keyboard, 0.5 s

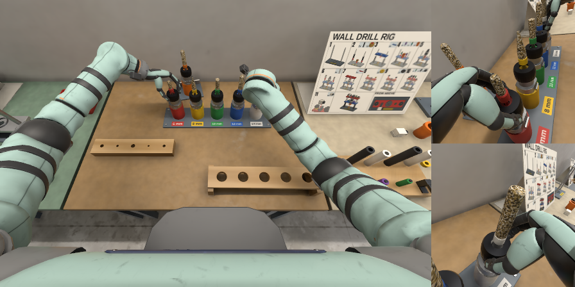R 172 471 467, -16 88 45, 94 0 33, 38, tips 12 12 104, 20 62 105, 5 62 105. L -159 470 472, 35 88 -31, -67 0 -74, 38, tips 14 -12 104, 20 -62 105, 6 -63 105. Base. Head 0 56. Camera 1396, 0 87 49, 100 0 0

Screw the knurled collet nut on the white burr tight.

R> r1 w1 q2 x14 thumb -3 -9 2 index 0 6 2 middle 0 5 2 L> q2 x15 thumb 2 8 2 index 1 -3 1 middle 0 -3 1
